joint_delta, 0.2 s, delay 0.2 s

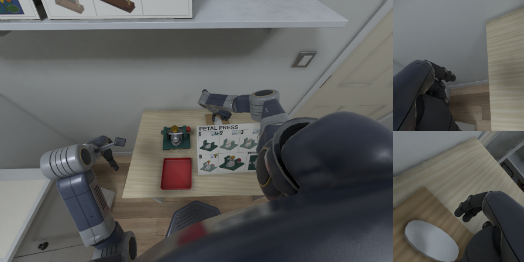R joints 37 65 -109 45 50 -79 128, 527 -425 76, 0 1 -100, -20 -98 0, 72, tips 15 4 124, 24 91 125, 6 91 125, -10 41 66, -21 39 60. L joints -7 13 -2 121 -5 -98 7, 442 155 281, 0 0 -100, -100 0 0, 72, tips 15 12 123, 16 -106 124, 6 -43 74, -10 -40 66, -21 -39 60. Torso joints 760. Base. Head -27 57. Camera 97 -33 788, 49 -25 -84, -46 -89 0

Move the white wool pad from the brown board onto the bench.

R463460508421488545493499t500500500i500500500m500500500r500500500l500500500 Lt500500500i500500500m500500500r500500500l500500500 B500500500
